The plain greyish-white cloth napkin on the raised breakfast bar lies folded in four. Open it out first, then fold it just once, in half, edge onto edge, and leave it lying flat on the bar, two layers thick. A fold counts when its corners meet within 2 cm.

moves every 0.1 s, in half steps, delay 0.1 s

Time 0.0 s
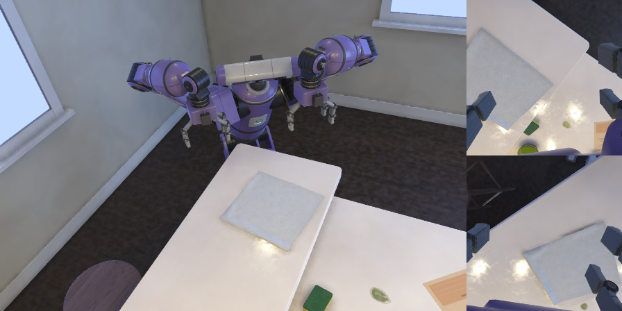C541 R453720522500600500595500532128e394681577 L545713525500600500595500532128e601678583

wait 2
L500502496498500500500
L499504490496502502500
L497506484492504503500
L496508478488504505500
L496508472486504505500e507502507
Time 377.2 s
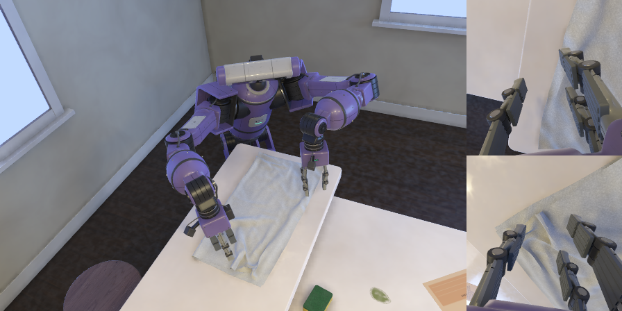C541 R468755429520597489470517594051e430717513 L546756489504599484400505504051e600705560

R498502502 L451496410478504502500
R498504504 L451498412478504502500
R498504502 L449500412476506502500
R498504500 L449500412476506502500
R498504502 L449500410478504502500
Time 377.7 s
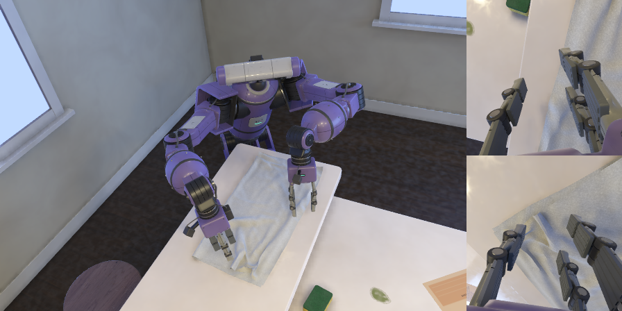C541 R467756430520597489470517594051e429718514 L532755465501594466400504508051e585707550

R498504502 L449500410478504502500
R496504502 L449500412476506502500
R498508502 L449502412476506502500
R498510504 L449506412476504502500
R496514504e488500505 L450514418478502502500
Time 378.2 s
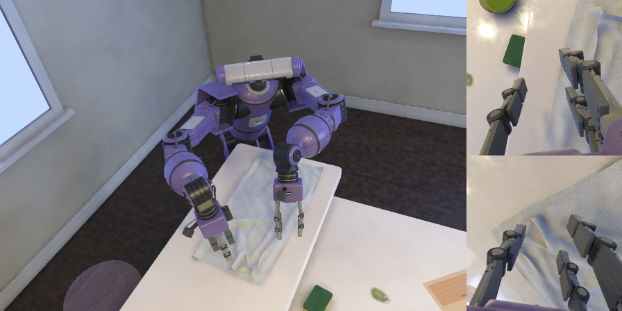C541 R467757430520597489470517594051e427718514 L518755441497586449401504512051e566713542

R494518504e485498507 L456518426480502502500
R496520506e483506507 L463520439482502503500
R496522506 L470520451484502501500
R498518504 L481516464488502501500
R498514502 L488514477492500501500
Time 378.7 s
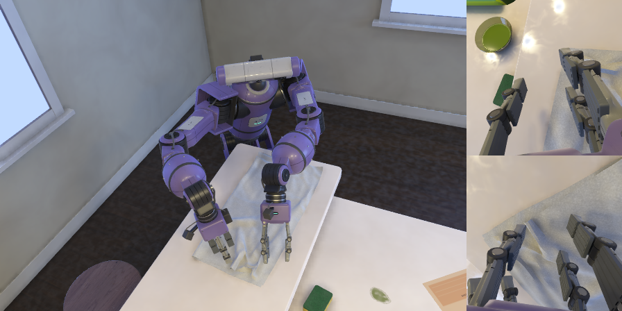C541 R466762431520597489470517594051e423720515 L506760423495577436401504513051e547721538

R500514500 L495518490
R500518500 L498522498
R500520500 L500518498
R500518500 L500514498
R500512500 L498512500
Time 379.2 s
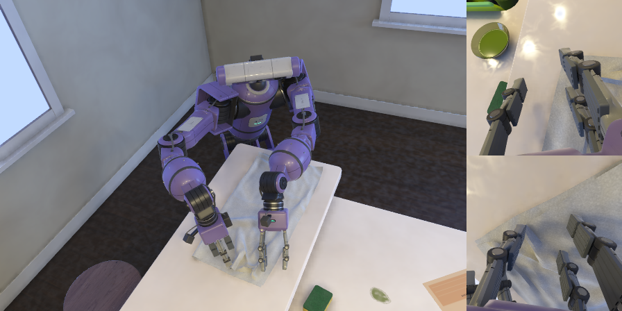C541 R465767432520597489470517594051e422722515 L505764420494575434401504513051e544725537

R500510500 L500510502
hold
hold
L500504498
R500504500
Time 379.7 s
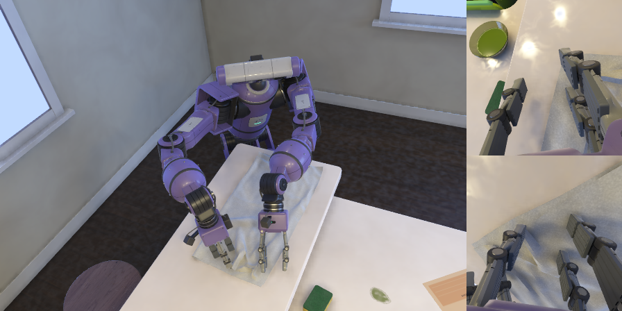C541 R465768432520597489470517594051e421722515 L505766420494574433401503513051e545725537

hold
hold
hold
R500502498 L500506498
R498502500
R496502500
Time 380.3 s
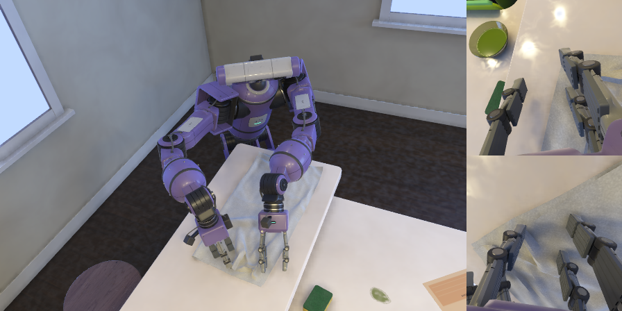C541 R465768432520597489470517594051e421722515 L505766420494574433401503513051e545726537

R490502501
R486502503
R484502503
R484502503
R486502503
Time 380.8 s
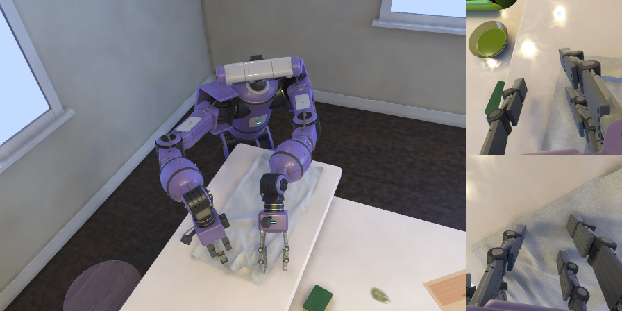C541 R462768433520597489470517594051e418722517 L505766420494574434401503513051e545726537

R486502503
R486502503
R486502503
R488502503
R488502501
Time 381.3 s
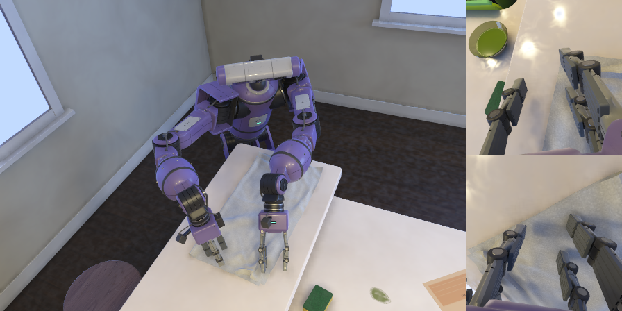C541 R459768434520597489470517594051e416722518 L505766420494574434401503513051e545726537

R492502499
R494502500
hold
hold
hold
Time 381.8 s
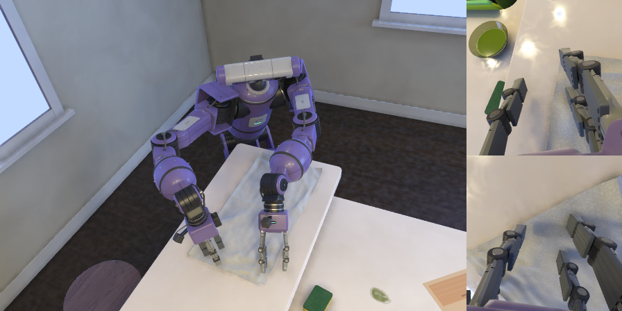C541 R457768434520597489470517594051e415722519 L505766420494574434401503513051e545726537

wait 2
R500500498
R502498498
R502492498
R500486498 L500504500
R500478498 L500502500
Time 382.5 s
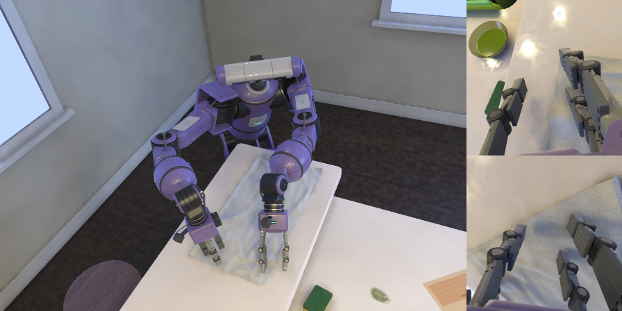C541 R457768434520597489470517594051e415722519 L505766420494574434401503513051e545726537

R504472498 L500498498
R506464496 L500492500
R511460493 L500484500
R515464491 L502474504
R517476489 L503468510
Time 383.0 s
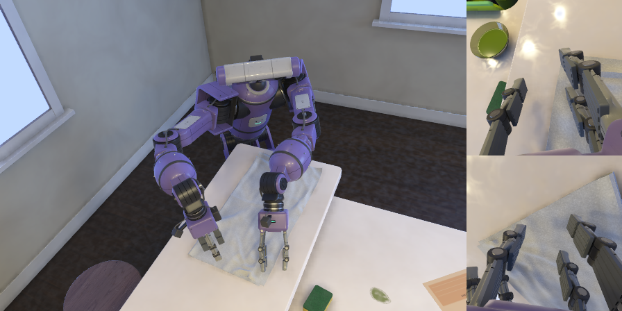C541 R458759433520597489470517594051e419719517 L505764420494575434401504513051e545725537

R515488491498500500500 L516470523504500498500
R511496493 L529476538510498497500
R508496495 L538478551516496497500
R510496495498500500500 L541476562520496500500
R513498493 L548474572522494500500
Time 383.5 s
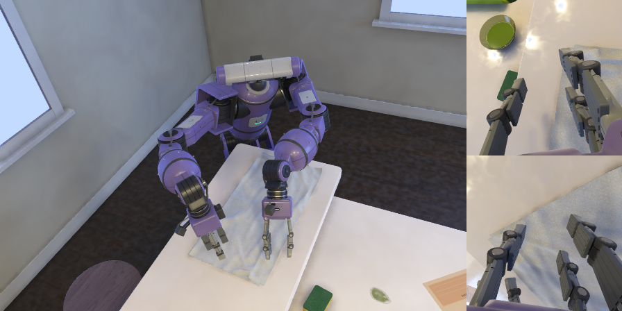C541 R462755431520597488470518594051e424718516 L511756430497580440401505511051e558716539

R515500491498500500500 L556476581522494498500e566456523
R517500489498500500500 L557482585524492498500e566464527
R517500489498500500500 L557488587524490500500e564472527
R519500489496500498500 L557494587524488500500
R519500487 L559496587522486500500
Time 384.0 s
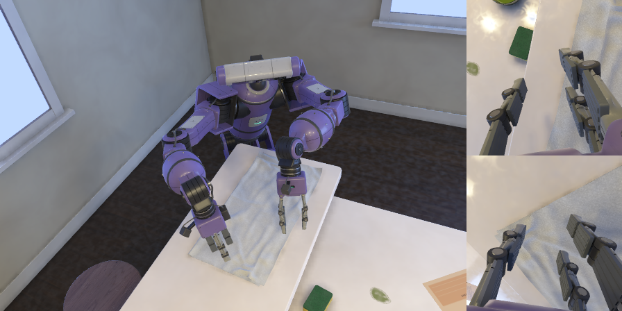C541 R466755429521597487470519593051e427718514 L524751450501589454400504506051e573708545

R519500487 L557496587522486500500
R521502488498500500500 L557496587522486502500
R519502487496500500500 L557496589522486502500
R521500488496500500500 L557498589522486500500
R521500488496500500500 L555500589522486500500
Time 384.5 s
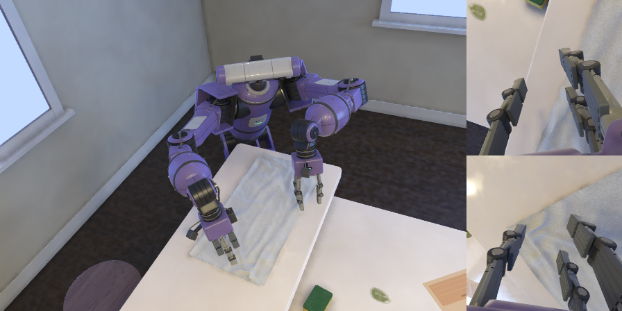C541 R471756425522596484470522593051e432718512 L540750473505596472400503494051e591704554

R523502486496500500500 L555502589520486502500
R525506484496502498500 L553508589518484501500
R527506484496502498500 L549514590518484501500e550494548
R529508484496500500500 L543518588516484501500
R530508482494500500500 L539518583514482503500
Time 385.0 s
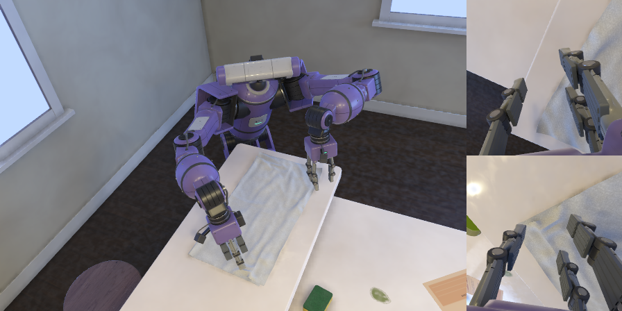C541 R478756421523596481471525593051e438718511 L555752497507599488402505481051e606702567

R527508484 L532518571512484503500
R521506488496500498500 L526516556510488503500
R515504491496500498500 L517512541508492501500
R506504495 L512508527504494500500
R504502496 L505504512
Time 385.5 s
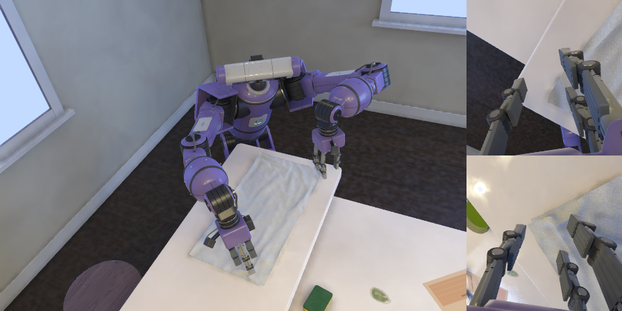C541 R484758418523595478472528592051e444720509 L563756514506600497405505469051e616703577

hold
L500500500502500500500
hold
R500498502500500500540 L500500500500498500540
R498490504500500500540 L510498501500492500540
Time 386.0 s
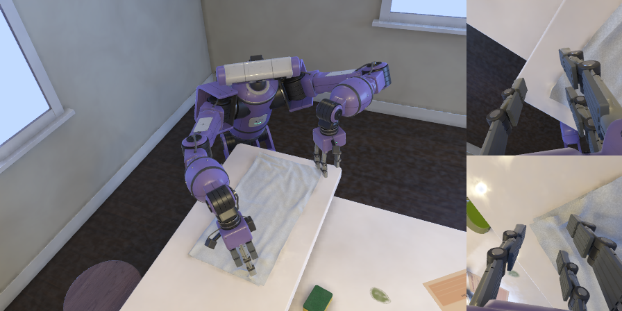C541 R484758417524595478472529591051e445720509 L564756516506600498405505468051e617704579

R495480508502500502540 L522494504500484500540
R493474509504500502540 L530490506500478500540
R493470511504500500540 L534490507500474500540
R491468515504500500540 L536490507500470500540
R489464515504500502540 L535492509502466502538
